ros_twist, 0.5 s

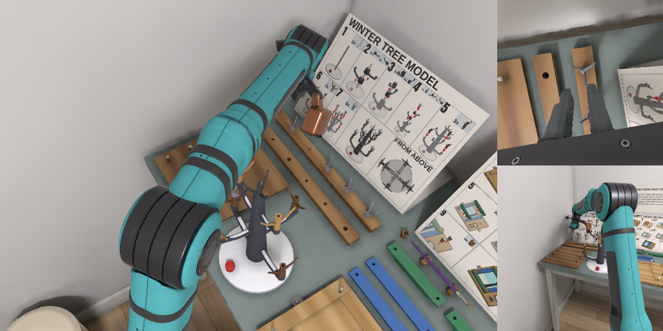R 829 -321 76, 21 15 -97, 56 -83 -1, 18. Base. Camera 16 -215 925, 58 -1 -81, -2 -100 0

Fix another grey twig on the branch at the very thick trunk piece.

twist: {linear: {x: 0.006, y: 0.000, z: -0.009}, angular: {x: 0.00, y: 0.00, z: -0.03}}
gripper: {position: 0.018}
cmd_vel: {linear: {x: 0.000, y: 0.000}, angular: {z: 0.000}}
